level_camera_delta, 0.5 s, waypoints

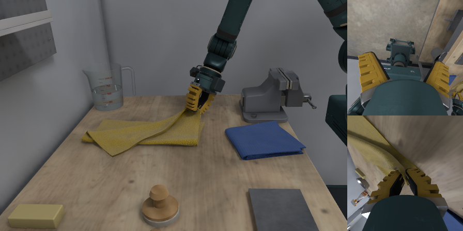R 45 349 819, -44 84 -31, 69 54 48, 2. L 606 160 308, 0 100 0, -100 0 9, 87. Camera 1301, -2 41 91, 100 5 0

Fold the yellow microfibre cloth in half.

R501519503498500504515 L500500500500500500501
